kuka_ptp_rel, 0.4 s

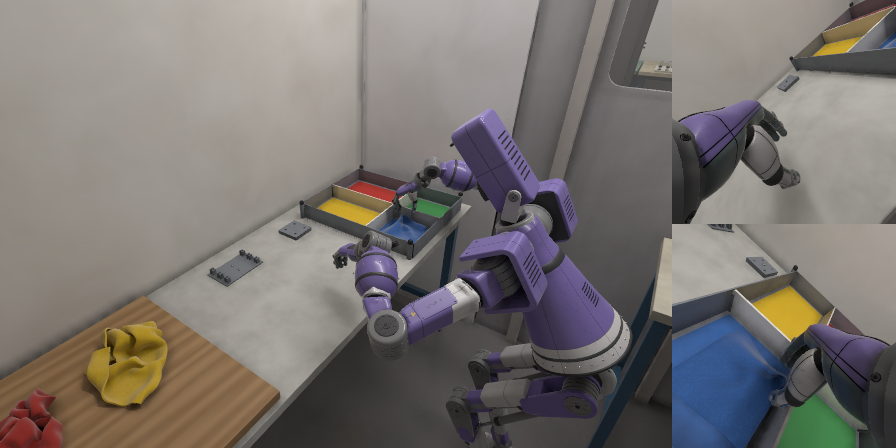R joints 94 58 -50 93 66 -73 17, 599 -303 883, -7 -1 -100, 98 21 -7, 47, tips 15 15 125, 21 78 126, 4 77 125, -12 78 121. L joints 89 62 -53 125 50 -70 44, 534 186 903, 15 -4 -99, -95 26 -15, 59, tips 14 -10 124, 21 -84 125, 4 -84 125, -13 -85 121. Torso joints 328. Base. Camera -105 1083 1760, 52 -67 -52, -80 -60 -2

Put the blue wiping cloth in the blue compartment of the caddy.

R: PTP_REL {A1 -0.72, A2 -2.64, A3 -0.95, A4 -4.22, A5 -1.81, A6 1.05, A7 -0.56}
R: GRIP(36.5)
R: SET_thumb({thumb_x 0.1, thumb_y 3.4, thumb_z 0.0})
R: SET_index({index_x 0.0, index_y 0.6, index_z 0.1})
R: SET_middle({middle_x 0.0, middle_y -0.4, middle_z 0.0})
R: SET_ring({ring_x 0.0, ring_y -2.6, ring_z 0.0})
L: PTP_REL {A1 -0.01, A2 -0.03, A3 -0.01, A4 -0.09, A5 0.01, A6 0.04, A7 -0.06}
L: GRIP(59.4)
